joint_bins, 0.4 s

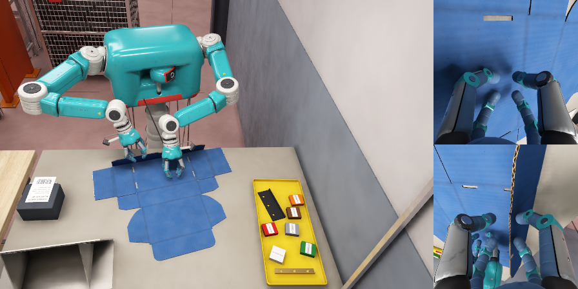R joints 76 63 -74 122 77 -66 -56, 437 -166 76, 26 24 -94, -69 73 0, 40, tips 0 -27 123, 28 0 123, 0 26 123, -27 0 123. L joints 85 14 -82 77 -122 74 128, 529 -41 20, 45 -4 -89, 67 68 31, 29, tips 0 22 123, 20 0 122, 0 -21 122, -22 0 123. Torso joints 430. Base. Camera 1394 -240 1061, -66 29 -70, 34 94 7

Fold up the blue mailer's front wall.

136 148 140 146 148 120 128 82 128 128 128 128 128 129 128 128 128 128 128 128 128 128 128 128 128 128 128 133 128 128 128 129 128 127 128 128 128 128 128 128 128 128 128 128
